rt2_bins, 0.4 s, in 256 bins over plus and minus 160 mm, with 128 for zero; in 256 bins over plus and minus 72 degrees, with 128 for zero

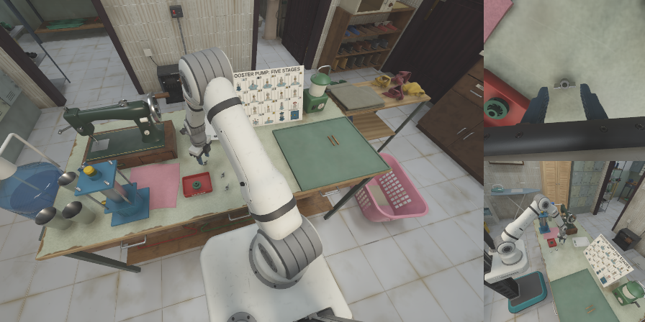R 583 143 47, 0 0 -100, 72 -70 0, 45. Base. Camera -7 128 801, 56 -17 -81, -30 -96 0

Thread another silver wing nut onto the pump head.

0 128 128 116 128 128 128 151 128 128 128
